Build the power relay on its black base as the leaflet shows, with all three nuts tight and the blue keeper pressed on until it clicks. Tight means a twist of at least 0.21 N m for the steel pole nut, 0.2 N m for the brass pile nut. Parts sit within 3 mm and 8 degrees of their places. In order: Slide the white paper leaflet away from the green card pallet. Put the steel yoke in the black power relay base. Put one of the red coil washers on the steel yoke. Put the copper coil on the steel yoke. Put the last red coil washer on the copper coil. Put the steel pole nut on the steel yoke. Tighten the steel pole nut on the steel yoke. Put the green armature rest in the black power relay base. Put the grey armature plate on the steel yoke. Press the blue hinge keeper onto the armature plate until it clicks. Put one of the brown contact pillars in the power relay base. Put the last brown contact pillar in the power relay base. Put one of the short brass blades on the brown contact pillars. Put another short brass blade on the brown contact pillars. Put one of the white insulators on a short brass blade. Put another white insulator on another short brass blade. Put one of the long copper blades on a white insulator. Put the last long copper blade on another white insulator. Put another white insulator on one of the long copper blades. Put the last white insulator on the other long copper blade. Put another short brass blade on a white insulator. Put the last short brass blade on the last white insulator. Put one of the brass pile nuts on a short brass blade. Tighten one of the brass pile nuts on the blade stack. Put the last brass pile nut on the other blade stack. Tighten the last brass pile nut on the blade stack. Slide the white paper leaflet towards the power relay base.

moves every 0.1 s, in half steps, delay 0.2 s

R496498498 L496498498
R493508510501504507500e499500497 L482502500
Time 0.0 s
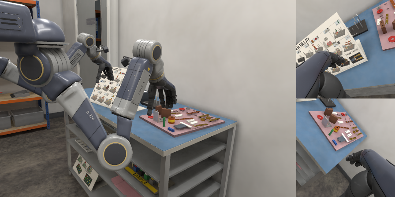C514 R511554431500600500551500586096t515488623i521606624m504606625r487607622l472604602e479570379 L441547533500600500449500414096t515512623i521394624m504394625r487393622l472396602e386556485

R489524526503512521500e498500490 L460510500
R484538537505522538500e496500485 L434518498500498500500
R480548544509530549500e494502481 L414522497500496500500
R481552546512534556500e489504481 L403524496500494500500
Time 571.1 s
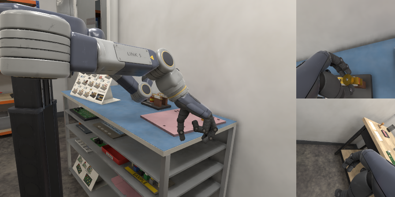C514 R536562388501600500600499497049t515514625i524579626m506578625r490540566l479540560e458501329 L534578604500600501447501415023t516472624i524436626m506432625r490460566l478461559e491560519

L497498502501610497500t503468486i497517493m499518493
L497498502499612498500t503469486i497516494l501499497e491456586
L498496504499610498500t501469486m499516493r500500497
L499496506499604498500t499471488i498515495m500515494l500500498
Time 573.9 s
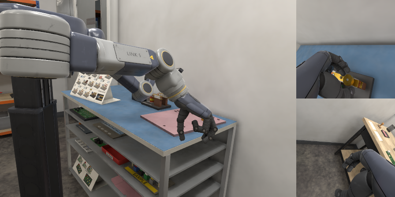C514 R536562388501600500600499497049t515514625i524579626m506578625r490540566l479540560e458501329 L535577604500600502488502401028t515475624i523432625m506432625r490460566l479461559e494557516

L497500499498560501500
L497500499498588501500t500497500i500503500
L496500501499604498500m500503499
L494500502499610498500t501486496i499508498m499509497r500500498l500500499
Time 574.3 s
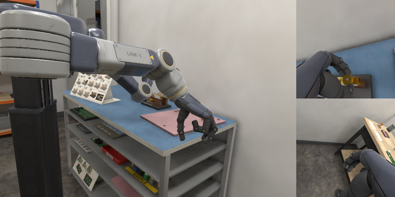C514 R536562388501600500600499497049t515514625i524579626m506578625r490540566l479540560e458501329 L535577604500600501447501415022t516471624i524435626m506433626r490460566l479461559e491560519

L496498501501610497500t503471488i498515494m499516493r500500497l501500497
L496496501501610497500t504465484i497518493m499519492e492456585
L497496502499610498500t502469486i498514494m500515493r500500497
L498494504499604498500t500471488i498515495m500516494r500500497l501500498
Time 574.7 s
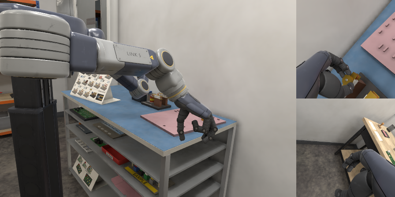C514 R535562388501600500600499497049t515514625i524579626m506578625r490540566l479540560e458501328 L534578604501600500400501493015t519468623i523439625m505437624r490460563l479461557e489555534

L498494504499570498500t498473489i499513496m500513495l500500498
Lt496476491i498512497m500511496r500500497l500500498
Lt495481493i498509497m500509496l500500498
Lt494487496i498506498m500506498r500499497l500499498
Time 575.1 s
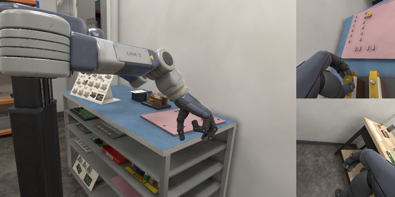C514 R535562388501600500600499497049t515514625i524579626m506578625r490540566l479540560e458501329 L534578604501600499406501534016t519468624i524438625m506437625r490460560l479461555e486545548

L498496501t495492497i499504498m500504498r500500498
L498496501500496500500t498496499i500502499m500502499r500500499l501500500
L498496501500488500500t501500500i501500500m500501500r500501502l500501501
L500496500500454500500t501501500i500498500m500499500r500500502
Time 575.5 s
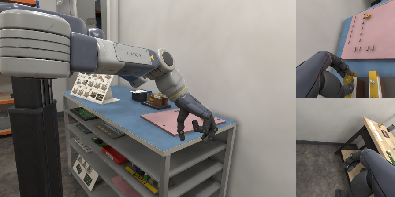C514 R536562388501600500600499497049t515514625i524579626m506578625r490540566l479540560e458501329 L534578604501600499405501532018t518470624i524438625m506435625r490460558l479460553e486545548

L499498498500414500500t501502500i500497501m500498500e519552422
L498498497500392500500t501502499i499496500m500496499
L498498497501384502500t499506500i499492500m500493500r500500502l501500502
L498500497501384502500t498506500m500495500r500499503l500500503
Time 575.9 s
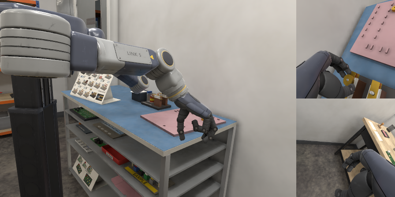C514 R536562388501600499600499497049t515514625i524579626m506578625r490540566l479540560e458501329 L534577604502600500403502478024t518473624i524435626m506433625r490460560l478461554e489555534

L501500497500388500500t497504500i500496500r500500504
L502500499500390500500t498501500r499499503l500500502e520500443
L500498500501392502500r500500502l500500502
L500496500503414501500r500500502
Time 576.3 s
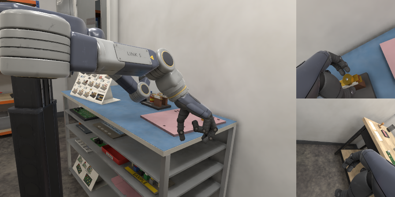C514 R536562388501600500600499497049t515514625i524579626m506578625r490540566l479540560e458501329 L534578604501600500454501411034t516478624i524429625m506428625r490460564l478461557e491560518

L500496500503456501500t499500500l500500502
hold
Lr500500501
hold
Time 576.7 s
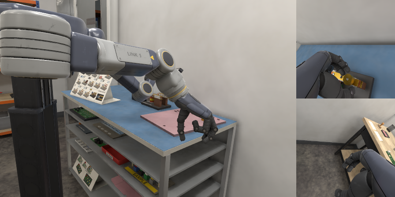C514 R536562388501600500600499497049t515514625i524579626m506578625r490540566l479540560e458501329 L534577604501600502492502400034t515478624i524429625m506428625r490460565l478461559e494557515

L498500501500502500500t500496500i500505500m500505500
L498498501500506500500
L498498501498512501500i500505500m500505500
L498498501498520501500t500497500i500505500m500505500
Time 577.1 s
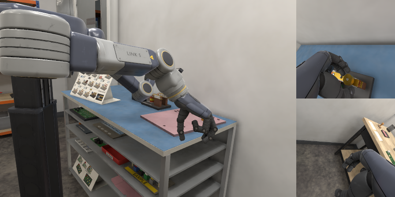C514 R536562388501600500600499497049t515514625i524579626m506578625r490540566l479540560e458501329 L534577604500600502490502401028t515475624i524432625m506432625r490460566l478461559e494557516

L497500499500540500500t500497500m500501500
L496500498500572500500t500497500
L494500499500596500500t500497501i500501500m500499500
L496498501499608498500t500494498i499505498m500505498r500500499
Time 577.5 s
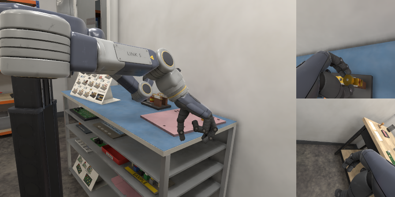C514 R536562388501600500600499497049t515514625i524579626m506578625r490540566l479540560e458501329 L534577604500600501449501414022t515472624i524435626m506433626r490460566l478461559e492559517

L496500501499610498500t502480493i498513496m500512495r500500497l501499498
L497498502499610498500t503470487i497518494m499518493e493464579
L497498502499610498500i498515495r500500497l501499497
L498496504499608498500i498515495r500500497
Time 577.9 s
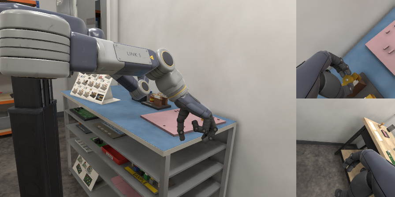C514 R535562388501600500600499497049t515514625i524579626m506578625r490540566l479540560e458501328 L534578604500600501405500470017t517469623i523438625m506436625r490459564l479460558e489556532

L498496504499594498500t499474490i498513496m500512495l500500498
L497496502499552498500t496478492i498511496m500510496r500500497l500500498
Lt494483494i498509497m501507497l500500498
Lt493488496i499507498m501505498r500500497l500499498
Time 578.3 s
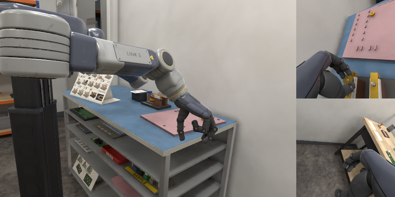C514 R535562388501600500600499497049t515514625i524579626m506578625r490540566l479540560e458501328 L534578604501600500406501533016t520469624i524438625m505438625r490460561l479460555e486545548

L498496501500500500500t493493498i500505499m501503499l500499498
Lt494495498i500503499m500503499r499499497l500499498
Li500502499m500503499l500499498
L497498502500498500500t497496499m500502499r500499499l500500499
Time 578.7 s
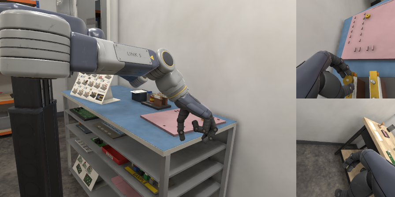C514 R536562388501600500600499497049t515514625i524579626m506578625r490540566l479540560e458501329 L534577604501600499406501534018t517470624i524439626m506436625r490459558l479459553e486545548

L498500504500492500500t500499500i500501500m500501500r501501501l500500501
L499502503500476500500t502501500i500499500m500499500
L498502501500442500500t502502500i500498500m500498500
L499502498501412502500t501503500i499497500m500497500e520552419
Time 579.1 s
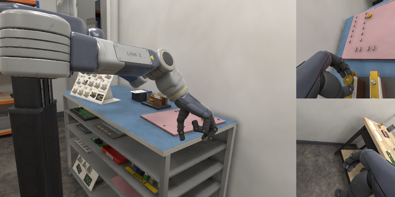C514 R535562388501600500600499497049t515514625i524579626m506578625r490540566l479540560e458501329 L534578605502600500404502526021t516472624i525437626m506435626r491460558l478459552e486547546

L498500497501400502500t500505500i499494500m500495500r500500501l500501501
L497498495500398500500t499505500i499493500m500495500r499500503l501502503
L497498495500398500500r499501504l500500503
L499498498500398500500t499501501i500498500l500500503
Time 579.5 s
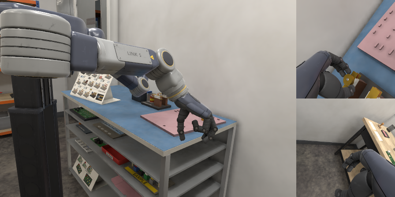C514 R536562388501600499600499497049t515514625i524579626m506578625r490540566l479540560e458501329 L534578604501600501415501448032t516477624i524430626m506430626r490460560l479460555e489558528

L502500499500398500500r500499504l500500503e518502444
L502500499501412502500t499500500r500499504l500500502
L502498499501450502500l500500502
Lr500500502l500500501
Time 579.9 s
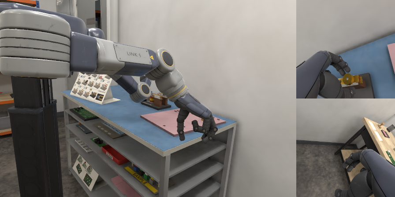C514 R536562388501600500600499497049t515514625i524579626m506578625r490540566l479540560e458501329 L534578604501600501463501407034t516478625i524429626m507429626r490460564l478460558e492559517

hold
L497498499
L497498499t500495500i500506500m500506500l501501501
L497498499500502500500
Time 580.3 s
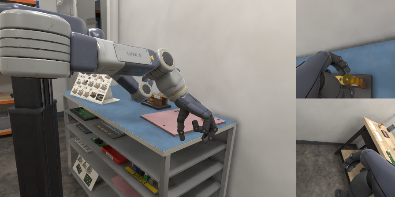C514 R535562388501600500600499497049t515514625i524579626m506578625r490540566l479540560e458501329 L534578604500600501470501405034t515478624i524429626m507429626r490460566l478460559e492559516

Li500506500
L498500501500502500500t500496500i500506500m500506500
L497500499500504500500t500496500i500502499m500501499
hold
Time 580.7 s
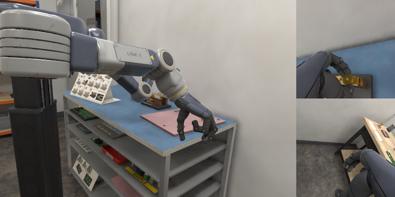C514 R536562388501600500600499497049t515514625i524579626m506578625r490540566l479540560e458501329 L534578604500600502468501405023t516473624i524435626m507434626r490460566l479461560e492559516

L498500497500502500500t500499500i499503499m500503499
L499498498500502500500t500489497i499510498m499510497r500500498l500500499
L497498499500504500500t502478492i498516496m499515495r500500497l500500497
Lt503471488i497518494m499517493l501500497
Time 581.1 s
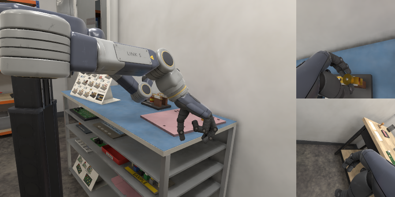C514 R536562388501600500600499497049t515514625i524579626m506578625r490540566l479540560e458501329 L534578604500600502466502406019t516470624i524437625m506436625r490460565l479461559e492559516

L496498498500502500500i497516494r500500497
Lt502471488i497516494m499516493r500500497l501499497
hold
Li497517494r500500497
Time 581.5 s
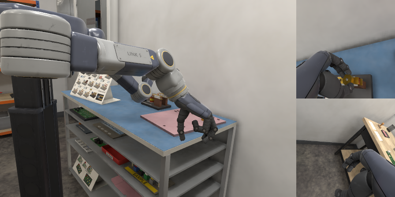C514 R536562388501600500600499497049t515514625i524579626m506578625r490540566l479540560e458501329 L534578604500600502465502407017t516469624i524438625m506437625r490460562l479461556e492559516

Lr500500497l500500498
L496498498500504500500
L496498498500516500500
L494498499500524500500t501473489r500499498l500499498
L494498499500528500500
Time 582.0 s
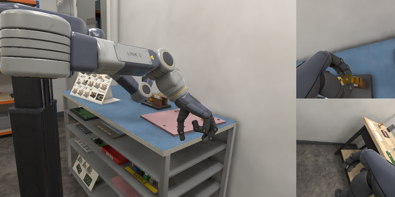C514 R536562388501600500600499497049t515514625i524579626m506578625r490540566l479540560e458501329 L534578604500600502462502408016t516469624i524438626m505437625r491460559l479460553e492560517

L496498501500530500500
L494498499499530498500t499473488r499499499l500499499
L494498499500530500500
L496498501500530500500
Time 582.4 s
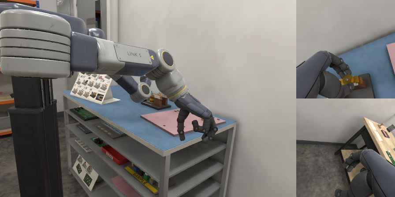C514 R536562388501600500600499497049t515514625i524579626m506578625r490540566l479540560e458501329 L534578604501600502443502418016t517469624i524438626m505437625r491459557l479459551e490560519

L496498501500526500500r500498499
L496498501500516500500
hold
hold
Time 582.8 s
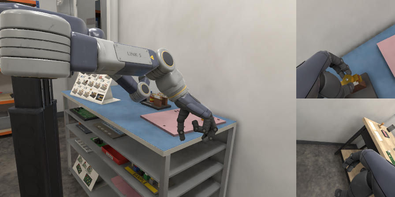C514 R536562388501600500600499497049t515514625i524579626m506578625r490540566l479540560e458501328 L534578604501600502428502431016t517469624i524438626m505437625r490458556l478458551e490560522

L496498501500514500500t498473489
L496498501500526500500
L496498501500530500500
L496498501500532500500
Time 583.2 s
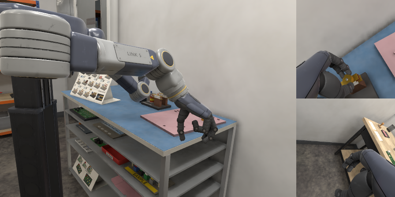C514 R536562388501600500600499497049t515514625i524579626m506578625r490540566l479540560e458501328 L534578604501600502423502437016t517469624i524438626m505437625r490457556l478458551e489559524

L496498501500532500500
L496498501500532500500t497472489e504484524
L496498501500532500500
L496498501500532500500
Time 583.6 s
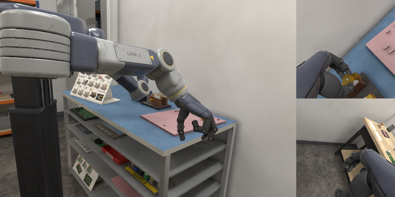C514 R536562388501600500600499497049t515514625i524579626m506578625r490540566l479540560e458501329 L534578604501600501410502457016t517469624i524438626m505437625r490457556l478458551e489557529

L496498501500534500500
L497498502500530500500
L497498502500518500500
hold
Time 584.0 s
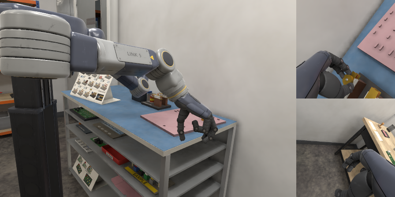C514 R536562388501600500600499497049t515514625i524579626m506578625r490540566l479540560e458501329 L534578604502600501402502479016t517469624i524438626m505437625r490457556l478458551e489555534

L496498501500502500500t496472488
hold
Lt496479492i498513495m501511495
Lt499493498i499504499m501504499
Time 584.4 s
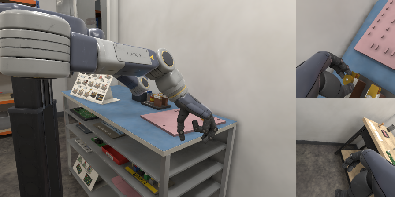C514 R536562388501600500600499497049t515514625i524579626m506578625r490540566l479540560e458501329 L534578604501600501401502484016t516469624i524438626m505437625r490457556l478458551e489554535

L497498502500498500500t500501500i500499500m500499500
L497498502500496500500t500502500i500498500m499498500
L498498501500490500500t500503500i500497500m499497500
L497498499500458500500t499504500i500496500m499496500
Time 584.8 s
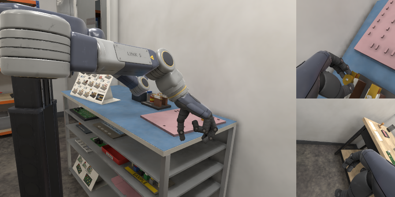C514 R536562388501600500600499497049t515514625i524579626m506578625r490540566l479540560e458501329 L534578604501600501401502483020t517471624i524436626m505436626r490457556l478458551e489554535

L499498498500424500500t499507500i499492500m501493500r500502504l500502504
L499500496500410500500t499505500i499493499m501495499l500501503
L499498496500408500500t499503500i500496499r500502507l501502506e512514436
L501498497500408500500i500500499m501499500l500501503
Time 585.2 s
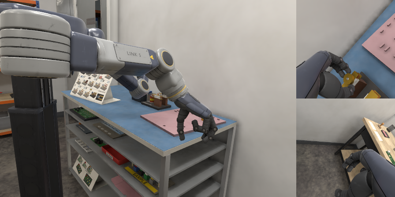C514 R535562388501600499600499497049t515514625i524579626m506578625r490540566l479540560e458501329 L534578605501600501416501446031t516476624i524430626m505430626r490458558l478459552e490559524

L499498498501414502500i500501500r500500504
L500498500503446501500r500500502l500500502
Lr500500502
Lr500500502
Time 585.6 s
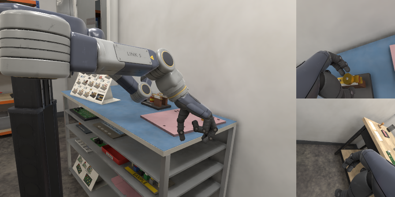C514 R536562388501600500600499497049t515514625i524579626m506578625r490540566l479540560e458501329 L534578604501600501466501406035t516478624i524428625m506428625r490459563l478461556e492559516

L497498499l500500502
hold
hold
L497500499t499496500i500504500m500505500
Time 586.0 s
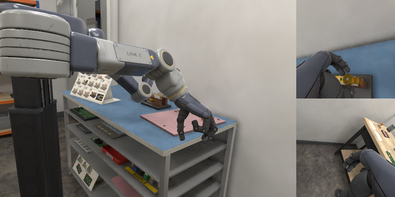C514 R535562388501600500600499497049t515514625i524579626m506578625r490540566l479540560e458501329 L534578604500600502469502405035t516478624i523429625m506428625r490459566l478461559e492559516

L497500499500502500500l501500500
Li500504500m500505500
L496500501500502500500t500496500i500504500m500505500
L497500499498504501500i500504500m500505500
Lt500497500i500499500m500501499
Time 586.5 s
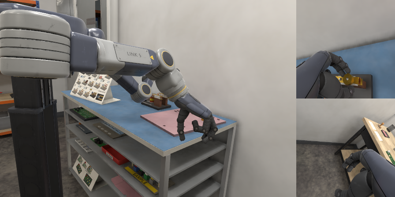C514 R536562388501600500600499497049t515514625i524579626m506578625r490540566l479540560e458501329 L534578604500600502468502405027t515474624i523433625m506433626r490459566l479461559e492559516

L497500499500502500500t500497500i500499500m500499499
L496498498500504500500t500496500
hold
L499498498499502498500t500496499i500503499m500503499
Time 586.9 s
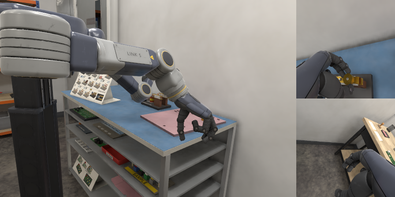C514 R536562388501600500600499497049t515514625i524579626m506578625r490540566l479540560e458501329 L534578604500600502465501406023t515471624i524432625m506434625r490459566l479461559e492559516

Lt501485495i499510497m500509497r500500498l500500498
Lt503475490i498515496m500514495r500500497
Lt503473488i498515495m500515494l501500497
Lt503473488r500500497
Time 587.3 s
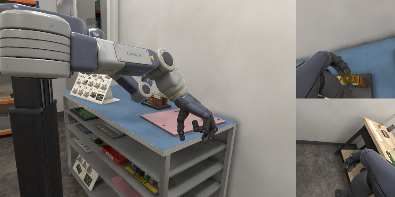C514 R536562388501600500600499497049t515514625i524579626m506578625r490540566l479540560e458501329 L534578604500600501464501407018t515468624i524434625m506435625r490459564l479461558e492559516

Li498515495r500500497l501499498
Ll500500498
Lr500500497l500500498
L500494500
Li497514496r500499497l500499498
hold
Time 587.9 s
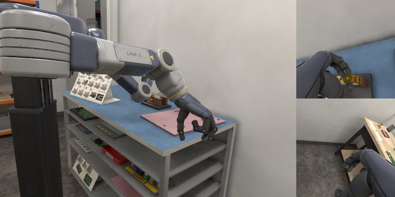C514 R535562388501600500600499497049t515514625i524579626m506578625r490540566l479540560e458501329 L534578604500600501464501407017t516467623i525435625m506435625r490460560l479460554e492559516

hold
L498494501502514499500r499499498l500499498
L498494501502526499500
L500494500502528499500
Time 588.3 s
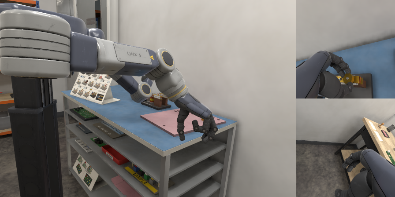C514 R536562388501600500600499497049t515514625i524579626m506578625r490540566l479540560e458501329 L534578604500600501460501408017t516467623i524435625m506436625r490459557l479459552e492560517

L500496500500528500500
L500496500500530500500
L502496499500530500500t498473488r500499500
L500496500500528500500
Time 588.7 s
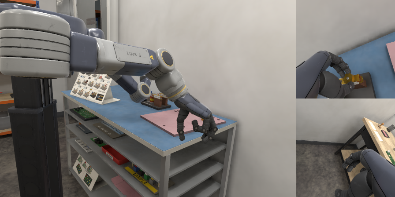C514 R535562388501600500600499497049t515514625i524579626m506578625r490540566l479540560e458501329 L534578604500600501439501420017t519468624i524435625m506436624r490458556l478459551e491560519

L500496500501526497500
L497496499501518497500
L497496499t496472489
hold
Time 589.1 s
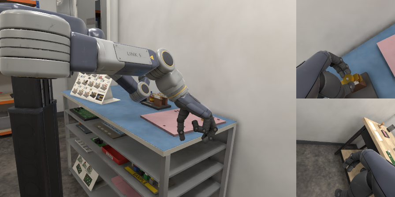C514 R536562388501600500600499497049t515514625i524579626m506578625r490540566l479540560e458501329 L534578604501600501428502431017t520468624i523435625m506436624r490457556l478459551e490560522

hold
L499496498500512500500t495472488
L498496501500524500500
L498496501500530500500t494473488
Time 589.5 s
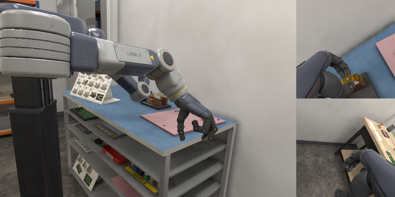C514 R536562388501600500600499497049t515514625i524579626m506578625r490540566l479540560e458501329 L534578604501600501426502433017t519468624i523435625m506436624r490457556l478459551e490560523

L498496501500528500500
L498496501500516500500
hold
Lt493473488i499513496
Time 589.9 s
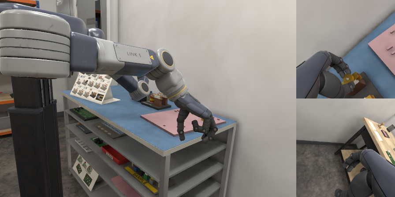C514 R535562388501600500600499497049t515514625i524579626m506578625r490540566l479540560e458501329 L534578604501600501415501447017t519468624i523436625m506436624r490457556l478459551e489559526

hold
L497496499499502498500
L497496499499508498500t492473488i498512496m500512495e505492504
L498498501500514500500
L498498501500518500500
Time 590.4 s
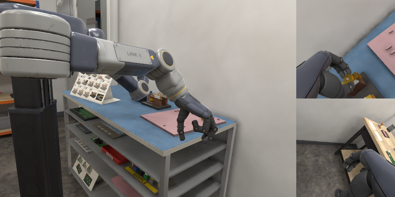C514 R536562388501600500600499497049t515514625i524579626m506578625r490540566l479540560e458501329 L534578604501600501414501448017t519468624i525436625m506436625r490457556l478459551e490558527

L497496499500518500500
L498498501500518500500t491472488
L498498501500516500500
L497498499502510499500
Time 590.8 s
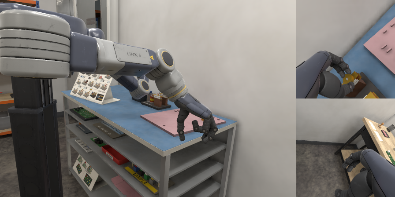C514 R536562388501600500600499497049t515514625i524579626m506578625r490540566l479540560e458501329 L534578604501600501409501459017t518468624i524436625m506436625r490457556l478459551e490557529

L498498501
L498498501500502500500
hold
Lt496480492i499508497m500510496
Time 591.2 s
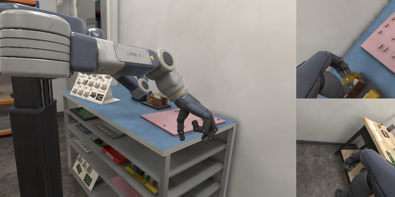C514 R536562388501600500600499497049t515514625i524579626m506578625r490540566l479540560e458501329 L534578604501600501407502464017t518468624i524436625m506436625r490457556l478459551e489557530

L497496502t497493498i499503499m500503499
Lt500501500i500499500m500499500
Lt499502500i500498500m500498500
Lt499503500i500497500m500497500
Lt499503500i500496500m500496500
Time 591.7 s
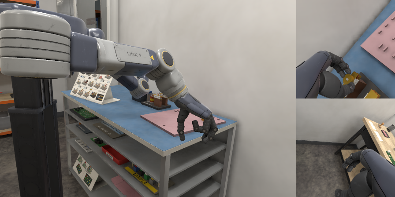C514 R536562388501600500600499497049t515514625i524579626m506578625r490540566l479540560e458501329 L534578604501600501407502464021t519471624i524434625m506434625r490457556l478459551e489557530

Lt498508500i500493500m500494500r500501502l500500503
Lt498507500i499496500m500496500r500502506l500501503
Lt498505500r500501505l501502506
Lt498501500r500501503l500501504
